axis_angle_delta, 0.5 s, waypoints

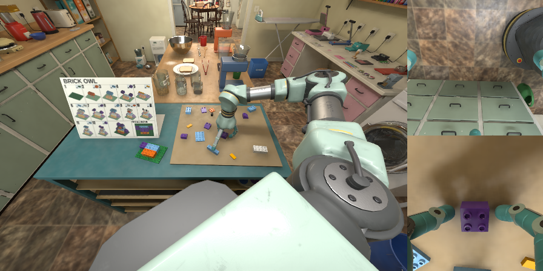R 421 -371 887, 0 0 -100, -100 7 0, 104, tips 0 -36 146, 31 18 146, -95 55 129. L 358 428 1095, 0 0 -100, 0 -100 0, 142, tips 0 82 147, 71 -41 147, -71 -41 147. Base. Head -32 50. Camera 90 -40 1435, 54 -34 -77, -53 -85 0

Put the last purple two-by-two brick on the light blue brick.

right position: 0.0 0.0 0.0; rotation: -0.93 -0.35 -0.05 0.1; gripper: 7.6; thumb: 0.0 1.6 0.0; index: -1.1 -0.7 0.1; middle: 0.2 -0.2 0.3
left position: 0.0 0.0 0.0; rotation: -0.62 0.78 -0.03 0.1
base: 0.0 0.0 0.0
head: 0.1 0.0
